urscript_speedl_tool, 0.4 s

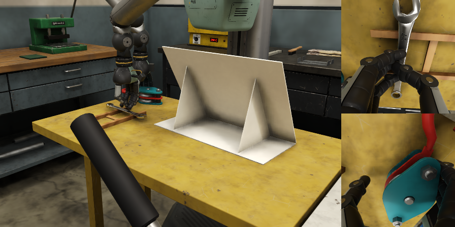R -121 369 1343, 0 100 0, 25 0 97, 104, tips 0 -60 145, 23 61 146, 0 62 146, -23 63 146. L -162 364 1178, 1 100 1, -67 2 -74, 0, tips 0 -3 139, 23 4 143, 0 -10 148, -23 4 143. Base. Camera 1263, 0 32 95, 100 0 0

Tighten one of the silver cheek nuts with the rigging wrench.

speedl(in_tool([-0.003, -0.024, 0.000, 0.00, 0.00, 0.00]), a=5) # right
rq_move(76) # right
set_thumb([0.000, 0.000, 0.000]) # right
set_index([0.000, 0.000, 0.000]) # right
set_middle([0.000, 0.000, 0.000]) # right
set_ring([0.000, 0.000, 0.000]) # right
speedl(in_tool([0.001, 0.000, 0.000, 0.00, 0.00, 0.00]), a=5) # left
rq_move(255) # left
set_thumb([0.000, 0.007, 0.005]) # left
set_index([0.000, -0.003, 0.001]) # left
set_middle([0.000, 0.000, 0.000]) # left
set_ring([0.000, -0.004, 0.001]) # left
set_base([0.000, 0.000, 0.000])
